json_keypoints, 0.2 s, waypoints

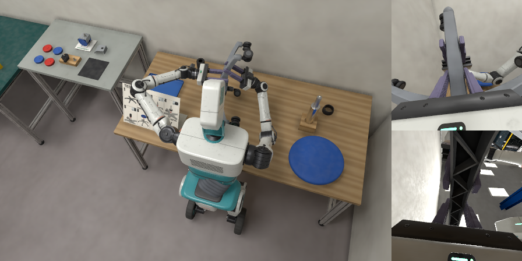R 499 55 512, -13 78 62, -99 -14 -3, 40. L 502 55 427, 13 -99 -1, -99 -13 -3, 45. Base. Camera -594 -252 1806, 44 23 -87, 31 -94 -9
{"right": {"points": [514.9, -37.9, 437.8, 528.9, 59.6, 512.5, 469.9, 51.1, 510.9]}, "left": {"points": [486.2, 173.8, 427.7, 470.2, 50.5, 425.9, 534.5, 59.2, 427.7]}, "base": [0.0, 0.0, 0.000]}

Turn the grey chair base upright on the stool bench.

{"right": {"points": [509.3, -13.8, 436.3, 518.0, 79.8, 515.0, 468.9, 72.3, 513.6]}, "left": {"points": [481.3, 200.2, 433.3, 471.0, 77.6, 427.2, 525.9, 85.5, 429.3]}}
